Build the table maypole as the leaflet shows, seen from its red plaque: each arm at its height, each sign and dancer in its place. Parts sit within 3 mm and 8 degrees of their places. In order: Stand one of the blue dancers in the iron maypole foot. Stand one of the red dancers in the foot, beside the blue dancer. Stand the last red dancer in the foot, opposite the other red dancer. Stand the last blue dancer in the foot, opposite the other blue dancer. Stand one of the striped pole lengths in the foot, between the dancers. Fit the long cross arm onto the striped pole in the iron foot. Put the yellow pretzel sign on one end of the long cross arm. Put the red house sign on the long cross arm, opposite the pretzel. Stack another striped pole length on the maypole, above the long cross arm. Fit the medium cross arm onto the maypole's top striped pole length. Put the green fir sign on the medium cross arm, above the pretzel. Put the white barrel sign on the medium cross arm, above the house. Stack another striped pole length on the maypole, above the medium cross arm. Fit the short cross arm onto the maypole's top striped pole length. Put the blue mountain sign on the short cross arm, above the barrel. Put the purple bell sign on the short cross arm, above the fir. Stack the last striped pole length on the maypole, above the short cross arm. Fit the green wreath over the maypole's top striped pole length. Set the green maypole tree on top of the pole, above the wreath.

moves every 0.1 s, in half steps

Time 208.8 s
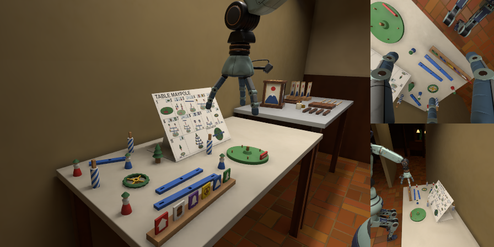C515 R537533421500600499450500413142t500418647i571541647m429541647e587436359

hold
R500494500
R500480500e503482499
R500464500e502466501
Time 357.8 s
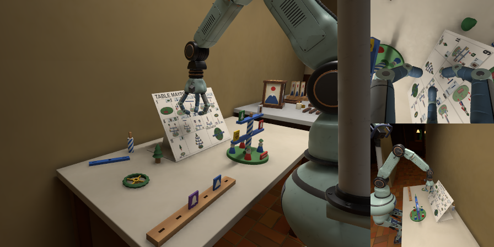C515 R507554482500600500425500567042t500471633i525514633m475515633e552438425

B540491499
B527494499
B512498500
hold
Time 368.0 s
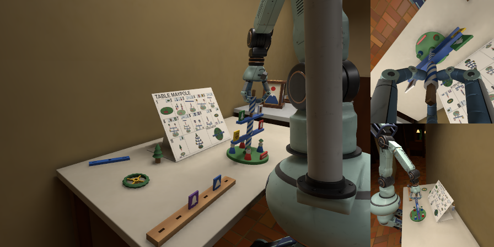C515 R568540480500600500410500543019t500481632i514508632m485508632e569422413

R500512500
R500512500
R500512500
R500510500
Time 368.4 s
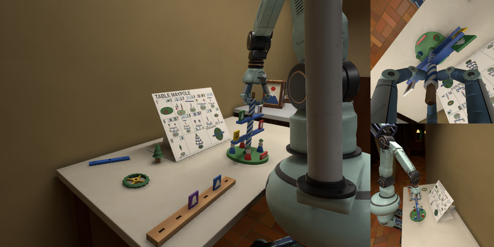C515 R568543480500600500410500543019t500481632i514508632m485507632e569423415

R500510500
R500512500
R500510500
R500506500
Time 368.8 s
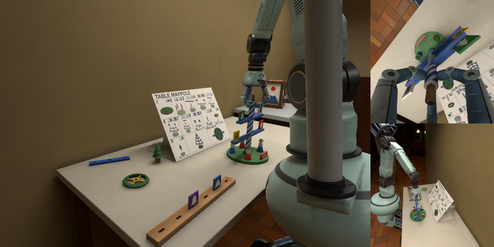C515 R568545480500600500410500543019t500481632i514508632m485507632e569423416

R500506500
R500506500
R500500500
hold
hold
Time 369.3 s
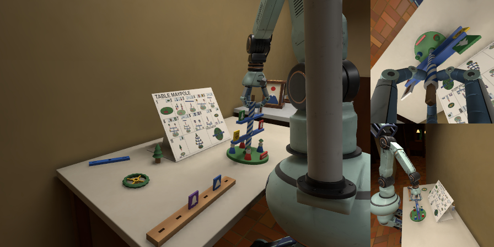C515 R568546480500600500410500543019t500481631i514508632m485507632e569423417

hold
Ri494495496
hold
Rt500504497i495496497m506496496
R502500499t500502499i498499499m502499499
Rt500499500i500501500m499500500
Rt500497500i502502500m497502500
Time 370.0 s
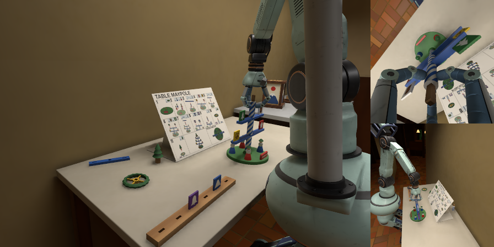C515 R568545480500600500410500543020t500480632i515508632m485508632e569423416

Rt500495500i504502500m496502500
Rt500488501i512507500m488508500
Rt500491501
Rm492505501
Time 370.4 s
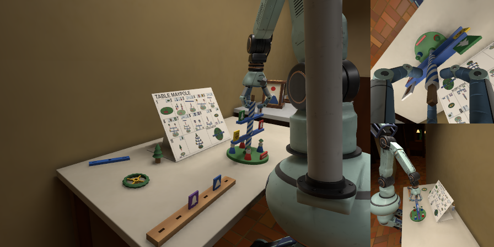C515 R568546480500600500410500543041t500470632i524513632m476514632e569423417

R500498500t500499500i503502500
R500474500
R498446500
R493424494500502498500
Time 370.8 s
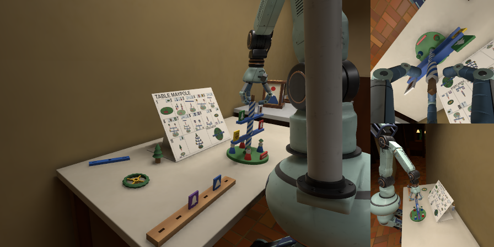C515 R568540480500600500410500543047t500469632i527515632m473515633e569422412

R484422490500504500500
R461450476500506500500
R438490461500508500500
R417516454500512500500
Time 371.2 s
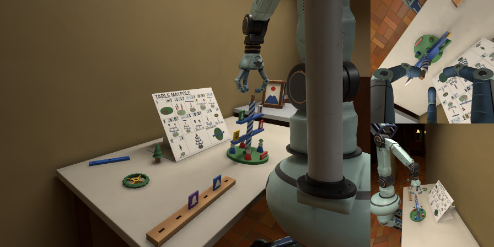C515 R560529475501600501412500547047t500469632i527515632m473515633e571420401

R409528452498514501500
R405534451498514501500
R406536455500512502500
R403538459499512504500
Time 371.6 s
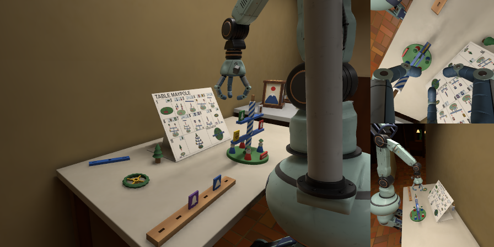C515 R540536465502600501417501556047t500469632i527515632m473515633e571420403

R401540460499514504500
R399540466500514502500
R397540467500514502500
R396538471499514504500
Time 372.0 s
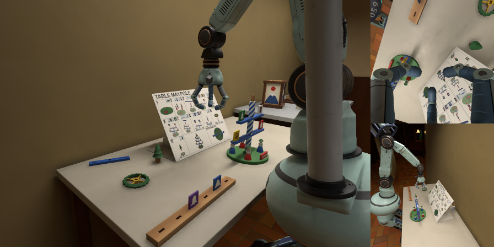C515 R519544457502600501423501564047t500469632i527515632m473515633e563423410

R395540475499514504500
R398540480498514501500
R397540482500514502500
R396540486499514504500
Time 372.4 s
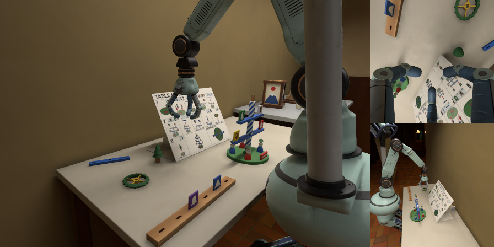C515 R497552453502600501430501572047t500469632i527515632m473515633e548429418

R393540489499516504500
R396540496500514502500
R395540500500514502500
R392542503500514502500
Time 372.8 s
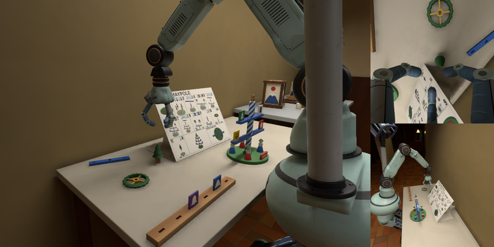C515 R474560451502600500439501579047t500469632i527515632m473515633e532440423

R393542506500514502500
R396544511501514502500
R396544512501514502500
R397546517500514502500
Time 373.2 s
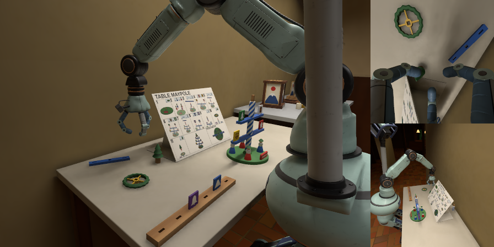C515 R452569453502600500447501585047t500469632i527515632m473515633e516455426

R398546521499514504500
R401544524501512504500
R407542524501512502500
R425534520501510502500
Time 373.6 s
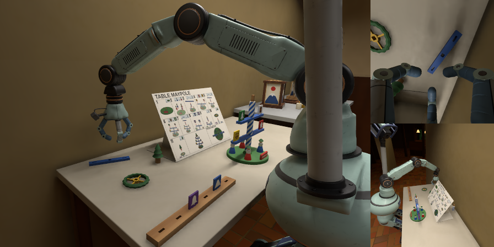C515 R430577457501600500456501590047t500469632i527515632m473515633e503478428

R446526517501506502500
R470514511
hold
hold
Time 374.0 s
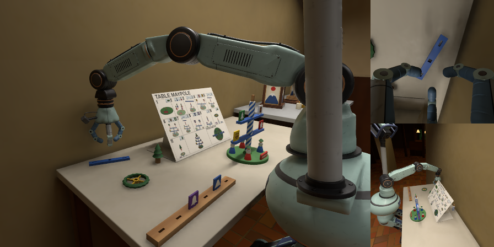C515 R423581460501600500458500591047t500469632i527515632m473515633e499490429

R500502500
hold
hold
R500528498498502500500
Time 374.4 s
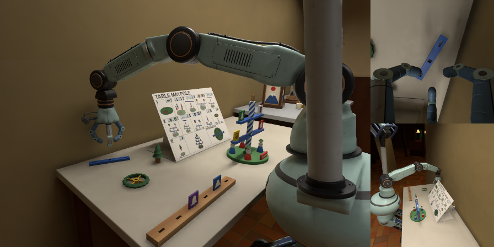C515 R423581460500600500458500591047t500469632i527515632m473515633e499489429

R499558498
R499574498
R499576498
R500564498
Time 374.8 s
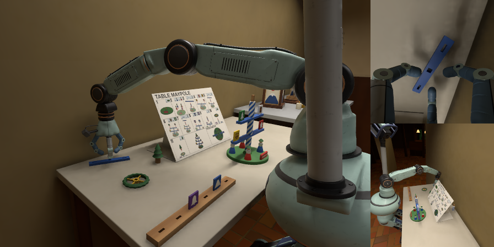C515 R423595459501600499459501591047t500469632i527515632m473515633e497499430

R498544500
R500522500
Rm501501500
R500506500i498499500m502500500
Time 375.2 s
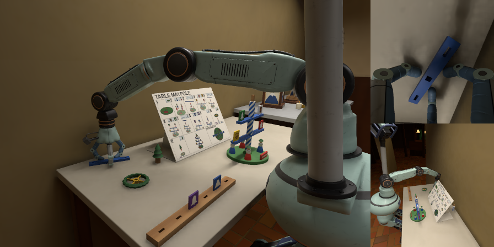C515 R423600459500600500459501591046t500469632i527515632m473515632e497503430

Rt500503500i495497499m505498499
Rt500505499i493496497m507496497
Ri494497498m506497498
Rt500505499i495497499m505497499
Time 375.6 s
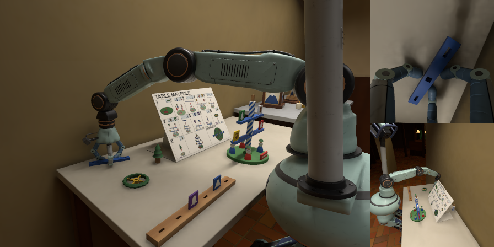C515 R423601459501600499459501591035t500473631i521512630m479512630e497504430

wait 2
Rt500503500i498499500m502499500
hold
R500500500i498499500m502498500
Rt500503501i498498500m503498500
Rt500504500i498498499
Ri497497499m503497499
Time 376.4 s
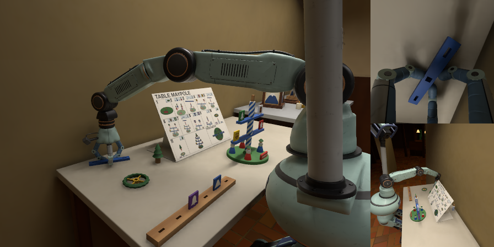C515 R423601459501600499459501591027t500476631i517511631m483511631e497504430

Rt500505499
hold
R511488497
R531468491500498500500
R549442488500496500500
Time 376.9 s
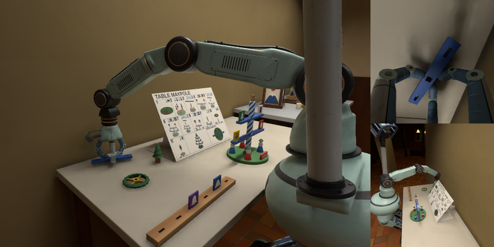C515 R427596458500600499458501591026t500477632i516511631m483511631e498496430

R564426483500494500500
R570422483500494500500
R577422483499494498500
R581428484499494498500
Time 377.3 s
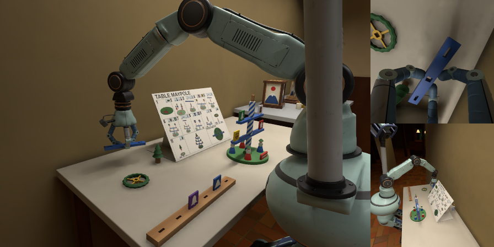C515 R443580454500600499454500589026t500477632i516511631m483511631e507469428

R586434487499494498500
R590442488499494498500
R591446490499492498500
R597448492500492498500
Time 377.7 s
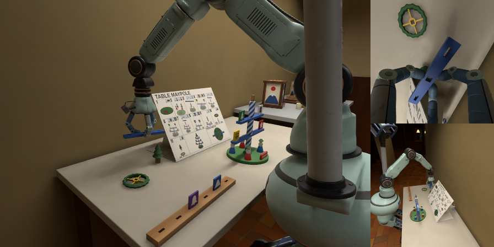C515 R462567452500600499449500586026t500477632i516511631m483511631e521450425

R596452496500492498500
R598452498499492498500
R598452503499492498500i499496499m502496499
R597452506499492498500
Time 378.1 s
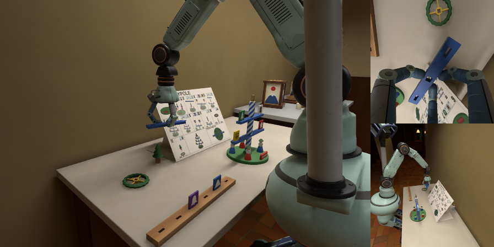C515 R484557451500600499444500583026t500477632i517511631m483511631e537436422

R599452509499492498500
R596452512499494498500
R595452516500494498500
R596452520501492496500
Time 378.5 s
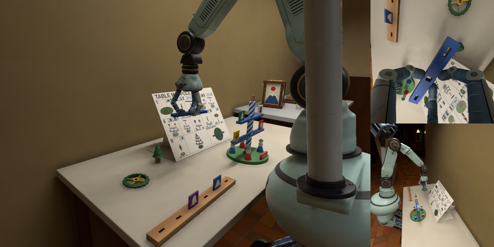C515 R505547454500600499440500580026t500477632i517511631m484511632e554426416

R595452522499492496500
R594452526499492498500
R594452528500492498500
R595452533500492498500
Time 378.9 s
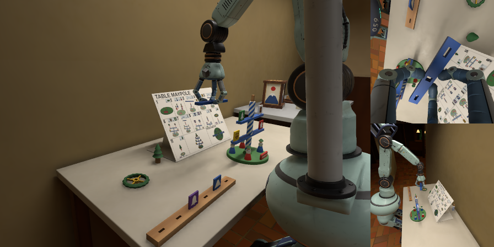C515 R525537459500600499435501576026t500477632i517511631m484511632e567421407

R594452536500492498500
R593454540501492496500
R592458544501492496500
R591466548501492496500i499496499m501496498
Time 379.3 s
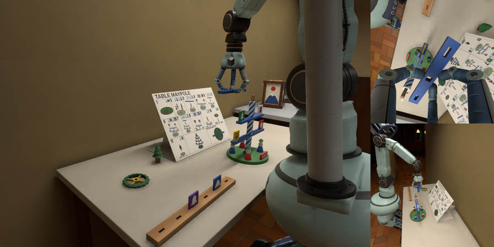C515 R545528468500600499431500572026t500477632i517511631m484511632e572420399

R592474551499492498500
R592488552499492498500
R589502556501492496500
R565516544
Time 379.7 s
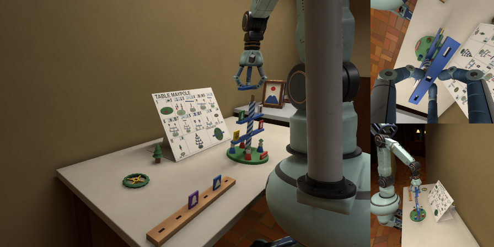C515 R564526479500600499427501568026t500477632i517511632m484511631e570420403

R539528526500498498500
R517524513500498498500
R505510505
Ri500496499m500495499
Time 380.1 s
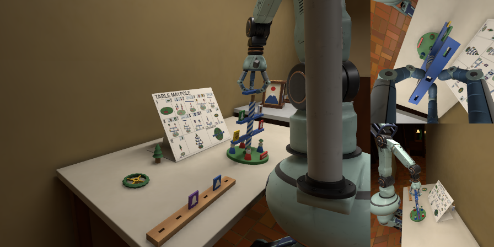C515 R567530481501600499426502568026t500477632i517511632m484511631e570421408

hold
hold
hold
R500504500501500502500
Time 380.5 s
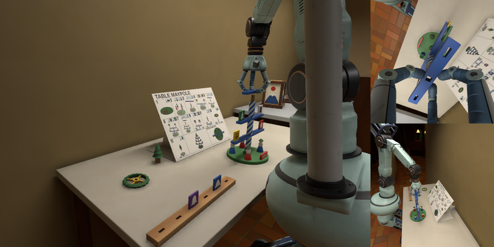C515 R567530481501600499426501568026t500476632i517511632m483510632e570421408

R500506500501500504500
R502506500
R500508502500500502500
R500510502
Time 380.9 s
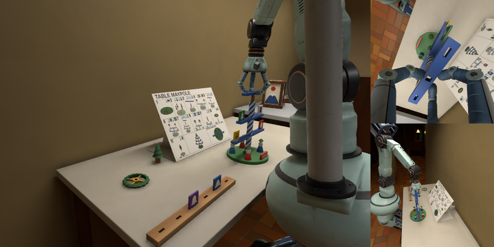C515 R567532481499600499426500568026t500476632i517511632m483510632e570421409

R500510500
R500510498
R500498500
R500496500
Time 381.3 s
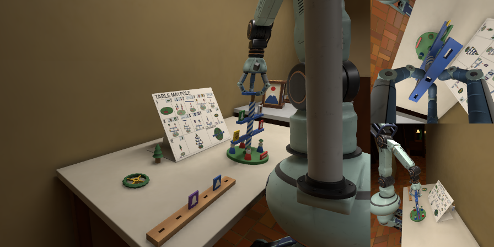C515 R567532481499600499426500568026t500476632i517510631m483510632e570421410

hold
hold
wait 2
R500496500
R500494500
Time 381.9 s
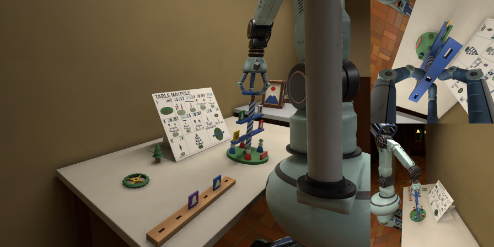C515 R567532481499600499426500568026t500476632i517510631m483510632e570421409

R500494500
R500494500
hold
R500498500
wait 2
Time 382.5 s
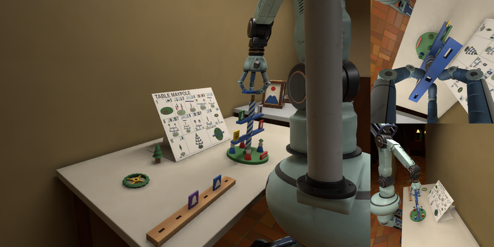C515 R567531481499600499426500568026t500476632i517510631m483510632e570421408

hold
R498502500504498493500
R498506500505496487500
R498508500505496489500
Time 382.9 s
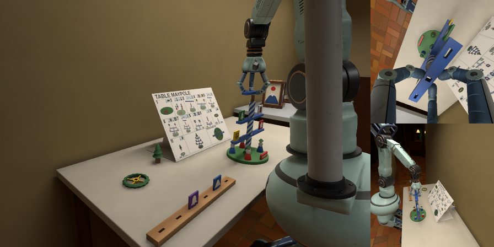C515 R567532481505600502425502566026t500476632i517510631m483510632e570421408

R500512500
R500512500500500500500
R500512500
R500510500
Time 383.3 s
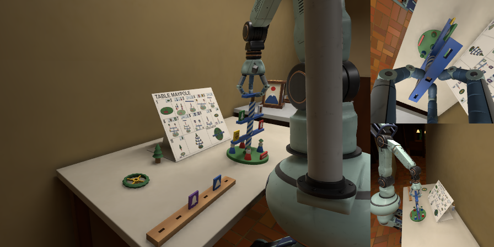C515 R567534481505600502425503566026t500476632i517510631m483510632e570421409

R500510500
R500512500
R500512500
R500512500
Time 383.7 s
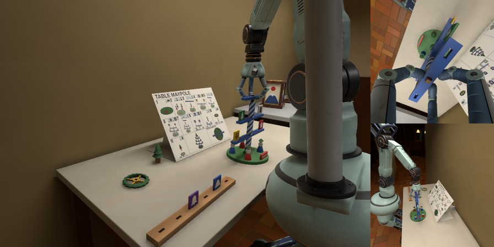C515 R567537481505600502425503566026t500476632i517510631m483510632e569422410

R500512500
R500510500
R500510500
R500508500
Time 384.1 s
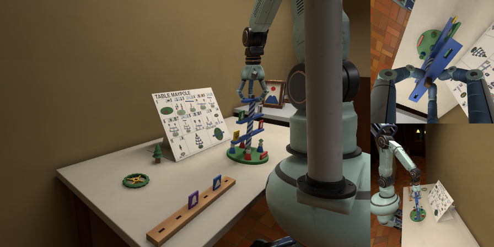C515 R567539481505600502425503566026t500476632i517510631m483510632e569422412

R500506500
R500504500
R500506500
R500500500
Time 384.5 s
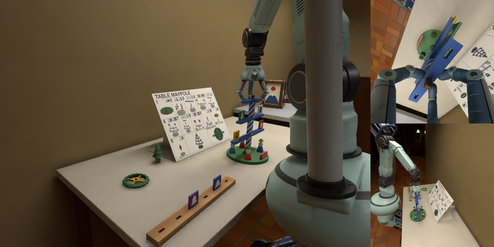C515 R567540481505600502425503566026t500477632i517510631m483510632e569422413

hold
hold
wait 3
Rt500503499i500498500m500498499
Rt500501500i500499500m500499500
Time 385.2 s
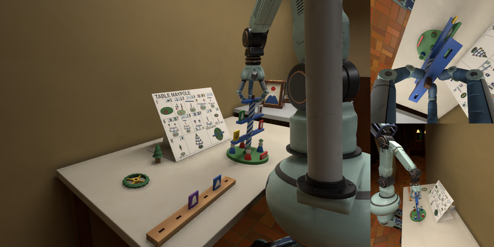C515 R567539481505600502425503566026t500476632i517510632m483511632e569422412

Rt500498500i502501500m498501500
Rt500496500i504502500m496502500
Rt500493501i508504500m492504500
Rt500494500i508504500m492504500
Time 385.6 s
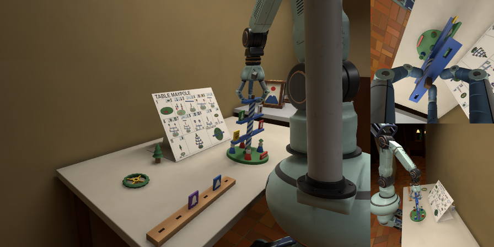C515 R567540481505600502425503566037t500471633i522513632m478513632e569422412

Rt500498500i505503501m495502501
hold
R500486500i501500501
R498460500
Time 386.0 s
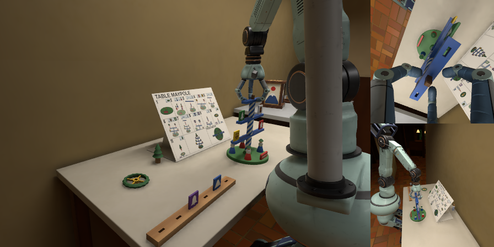C515 R567537481505600502425502566043t500470632i525515633m475515633e569422412

R485444492
R463448476
R438464461
R422490449498500501500
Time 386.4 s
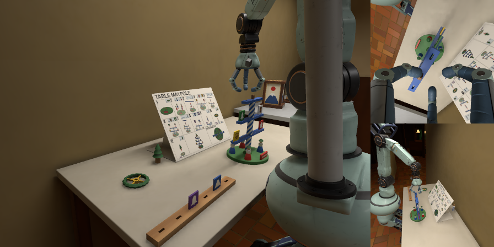C515 R557528475506600503425502566043t500470632i526515633m475515633e571420402

R413510438
R412524434
R417532431499498504500
R421538430
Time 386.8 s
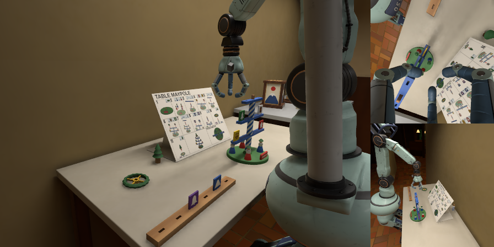C515 R539533461505600502425502566043t500470632i526515633m475515633e573420399

R424542427
R426544425497500503500
R429546422
R432546419497498503500
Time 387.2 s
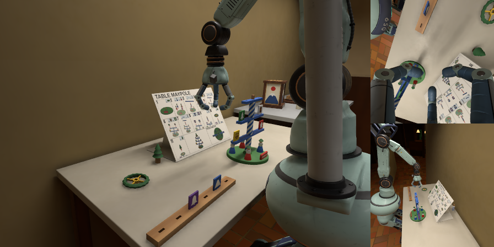C515 R523542445505600502425502566043t500470632i526515633m475515633e571420403

R436546418
R439544414
R444544413497500505500
R445546408
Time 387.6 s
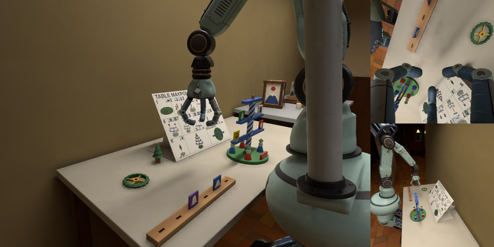C515 R511552426503600501424501565043t500470632i526515633m475515633e563422406

R450546407497498503500
R454544406
R458544405
R463544402497500503500
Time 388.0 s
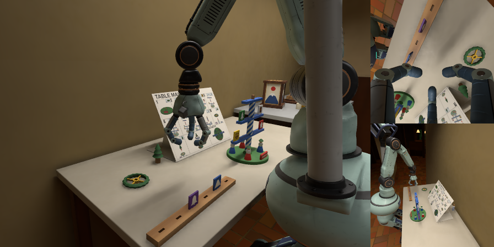C515 R501561406503600501424501565043t500470632i526515633m475515633e550426406

R466544400
R468544399
R472544398497498503500
R478540401
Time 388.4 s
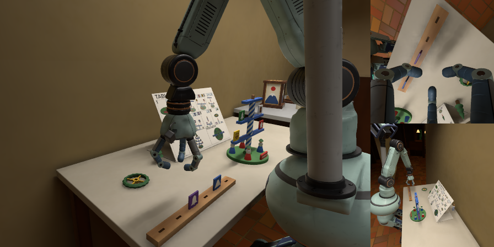C515 R495570385501600501423500564043t500470632i526515633m475515633e537431399

R484536411
R487528431
R493520455
R499510481
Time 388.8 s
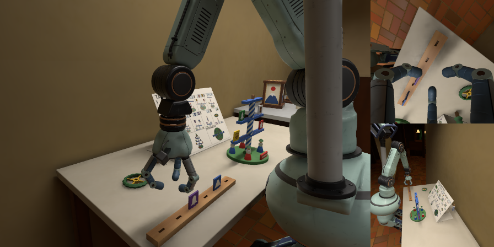C515 R492575372501600501423500564043t500470632i526515633m475515633e529435391

R499502496498500501500
R500500500
hold
B500499500
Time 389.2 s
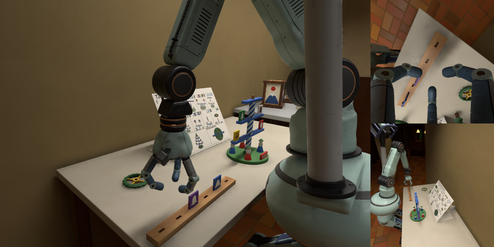C515 R492575372500600500423500564043t500470632i526515633m475515633e529436391

B500495500
B500490500
B500484500
B500478500
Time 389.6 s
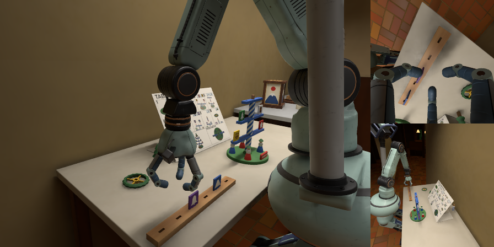C515 R495575376500600500423500564043t500470632i526515633m475515633e531436394

B500473500
B500470499
B500467499
B500465500
